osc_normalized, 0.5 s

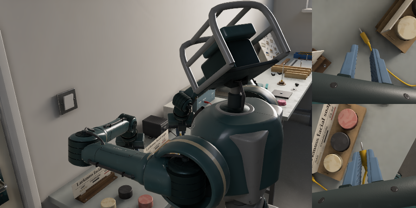R 372 -276 983, 26 -33 -91, -79 -61 0, 11. L 495 -96 935, 21 -35 -91, -86 -51 -1, 23. Base. Camera -245 727 1604, 55 -75 -37, -81 -58 -4

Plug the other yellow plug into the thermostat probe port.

[0.032, -0.026, 0.015, -0.001, 0.001, 0.438, 1.00, -0.030, -0.066, -0.036, -0.007, 0.002, 0.516, 0.59, 0.000, 0.000, 0.000]
